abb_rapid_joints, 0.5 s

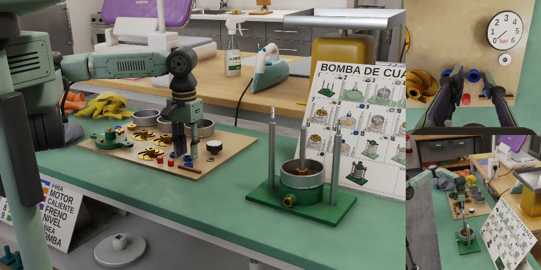R joints -55 93 85 121 84 93 115, 639 -41 36, 0 0 -100, -3 -100 0, 35. Torso joints 618. Base. Camera -210 -719 495, 75 55 -36, 58 -81 -4
MoveAbsJ [-54.7,93.4,84.7,120.6,84.4,92.9,115.4], vmax, fine, tool0;
g_MoveTo 35.1;
Set_torso [618.3];
Set_base [0.0,0.0,0.0];

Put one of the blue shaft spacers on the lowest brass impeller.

MoveAbsJ [-54.8,92.9,85.7,120.8,85.3,92.3,115.4], vmax, fine, tool0;
g_MoveTo 18.1;
